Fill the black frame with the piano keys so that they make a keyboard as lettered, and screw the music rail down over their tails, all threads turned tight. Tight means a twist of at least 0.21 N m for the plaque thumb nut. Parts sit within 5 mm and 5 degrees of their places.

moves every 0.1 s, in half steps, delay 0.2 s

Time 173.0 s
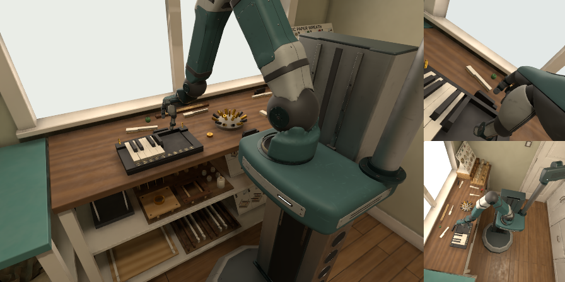C531 R460614469475597503448484584045t516506624i515588625m507543574e521489418

B437500500
B434500500
B432500500
B431500500
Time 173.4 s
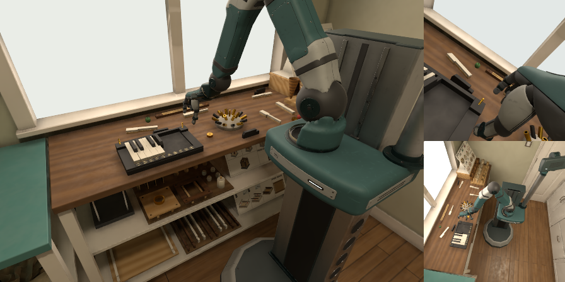C531 R483614483475597503448484584045t516506624i515588625m507543574e544489432

B431500500
B433500500
B436500500
B439500500
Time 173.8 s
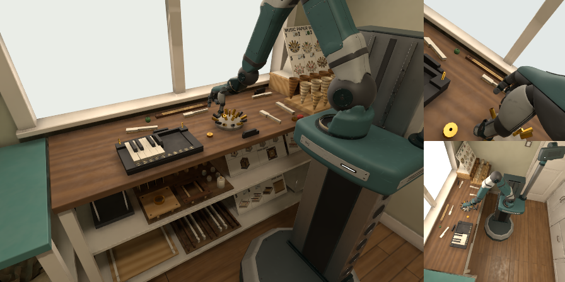C531 R508614498475597503448484584045t516506624i515588625m507543574e570489447

B444500500
B451500500
B458500500
B465500500
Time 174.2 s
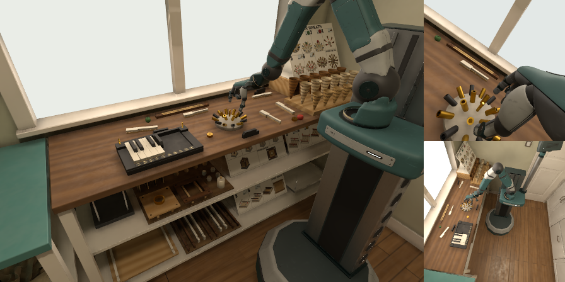C531 R531614512475597503448484584045t516506624i515588625m507543574e591489460

B473500500
B483500500
B492500500
hold
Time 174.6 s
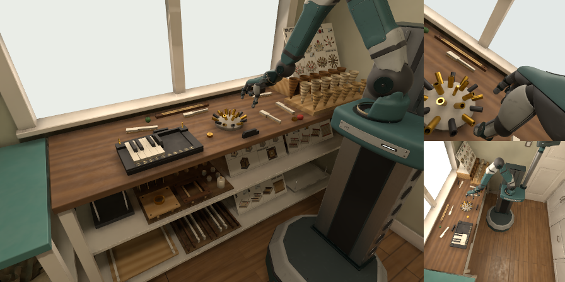C531 R543614519475597503448484584045t516506624i515588625m507543574e602489466

hold
hold
R502500504503486483500
R505502508505472465500
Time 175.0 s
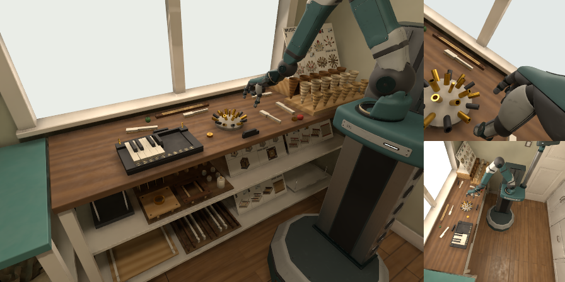C531 R543614519475597503448484584045t516506624i515588625m507543574e602489467

R505504510506462457500
R507504511505456454500
R507504511504452455500
R507506511502448456500
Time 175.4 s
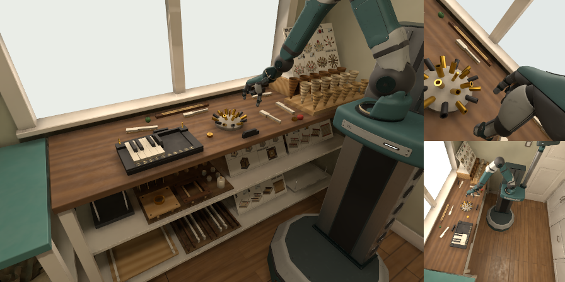C531 R545615521500600504428497570045t516505624i515588625m507543574e602489467

R508506510501446458500
R510506511498446461500
R510506511496446462500
R511508509495444464500
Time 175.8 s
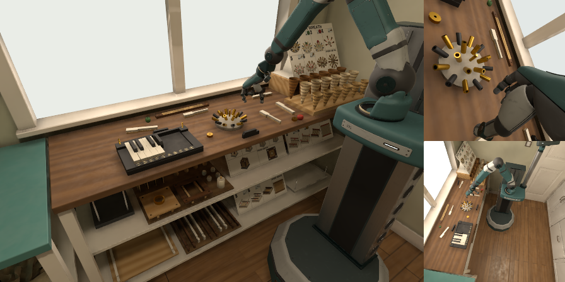C531 R548616524529595512410523537045t516505624i515588625m507543574e600492469

R511508509492442467500
R512506510489440469500
R514506511488440471500
R514506511485440474500
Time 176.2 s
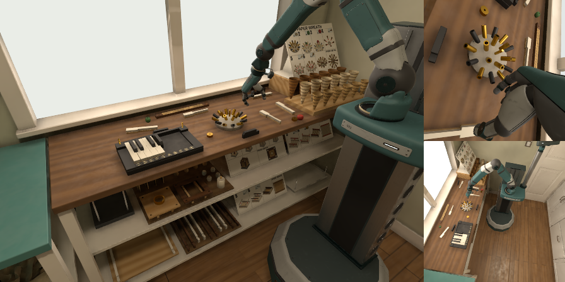C531 R551617526546586524412548496045t516505624i515588625m507543574e596497473

R514506511483440475500
R517506511479440477500
R517506511477440481500
R516506512475442484500
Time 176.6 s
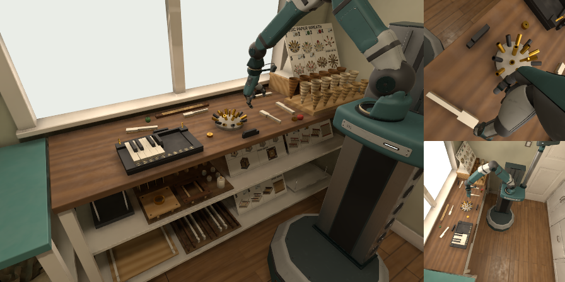C531 R555618529548580536435560453045t516505624i515588625m507543574e592502478

R518506513472442487500
R518504513469442490500
R518504513468442491500
R515504514464444494500
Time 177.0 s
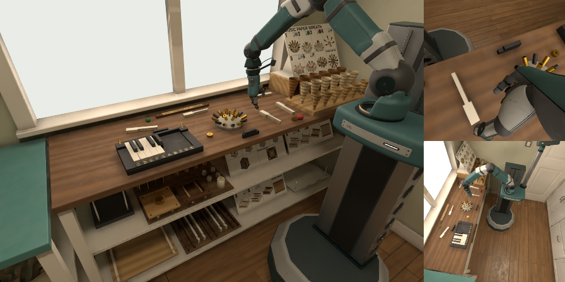C531 R558619532540583540471553420045t516505624i515588625m507543574e590509484

R516504515462446497500
R516506515460448501500
R516508515457450504500
R514514516458454507500
